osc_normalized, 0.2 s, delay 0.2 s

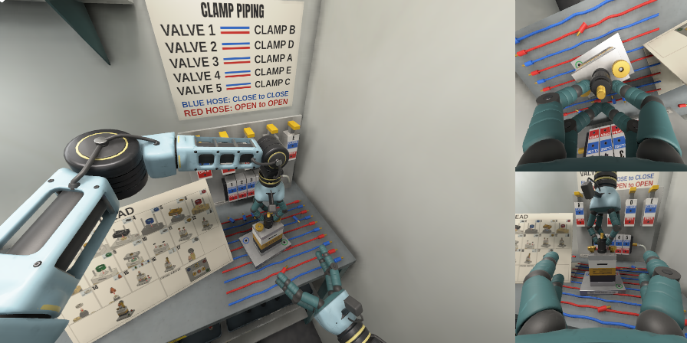R 357 -65 1011, 77 64 7, 64 -77 0, 112, tips 19 -66 131, 19 66 131, -19 66 131, -19 -66 131. L 501 39 1022, 0 0 -100, -18 98 0, 25, tips 18 20 131, 19 -21 131, -19 -5 130, -19 7 130. Base. Camera 138 13 1475, 77 12 -62, 16 -99 0

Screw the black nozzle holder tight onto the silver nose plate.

[0.000, 0.000, 0.000, 0.000, 0.000, 0.000, -1.00, 0.000, 0.000, 0.000, 0.000, 0.000, 0.000, 0.000, 0.000, 0.000, 0.000, 0.000, 0.000, -0.003, -0.018, 0.000, 0.000, 0.001, -0.246, 0.83, -0.001, 0.013, 0.004, 0.000, -0.030, 0.012, 0.000, -0.031, 0.017, 0.000, 0.034, 0.018, 0.000, 0.000, 0.000]
